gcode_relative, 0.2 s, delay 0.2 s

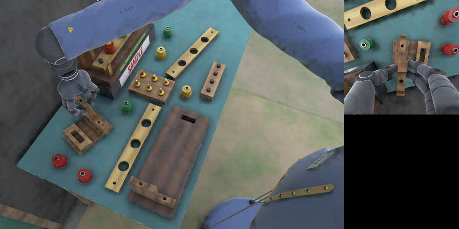R 857 204 142, 1 0 -100, 1 100 0, 15, tips 0 -19 176, 15 19 178, -15 19 178. Base. Camera 289 363 944, 33 -38 -86, -73 -68 2

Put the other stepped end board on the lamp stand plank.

G91 G1 X0.0 Y-0.4 Z17.2 A0.0 B0.0 C0.0 S0.3
M100 (index) 0.0 -1.1 -0.5
M100 (middle) 0.0 -0.9 -0.4
